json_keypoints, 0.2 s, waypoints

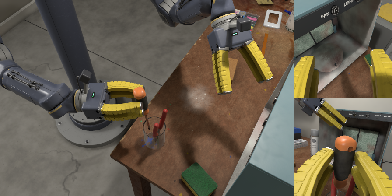R 680 230 230, 34 94 10, 94 -34 2, 31. L 742 482 280, 84 7 -53, 9 -100 1, 89. Camera 1083 165 819, -57 11 -82, 25 97 -4
{"right": {"points": [640.1, 118.0, 218.6, 656.3, 239.1, 230.0, 704.6, 221.7, 230.7]}, "left": {"points": [641.0, 473.0, 343.8, 747.2, 427.5, 280.6, 737.4, 536.0, 279.8]}}

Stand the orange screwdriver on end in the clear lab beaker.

{"right": {"points": [639.7, 118.0, 188.3, 662.8, 236.7, 199.6, 697.9, 224.0, 200.2]}, "left": {"points": [640.6, 473.0, 344.1, 746.9, 427.8, 281.0, 737.2, 535.6, 280.1]}}
